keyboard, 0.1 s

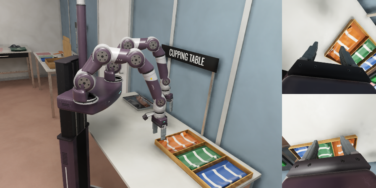R 146 674 1100, 7 100 1, -50 3 87, 72. L 226 666 1452, 13 99 2, 83 -10 -54, 71. Base. Camera 885, 2 36 93, 100 -6 0

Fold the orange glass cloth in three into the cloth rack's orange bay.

R> a4 r3 s13 j1 z3 L> a13 r4 w2 q2 j1 z4
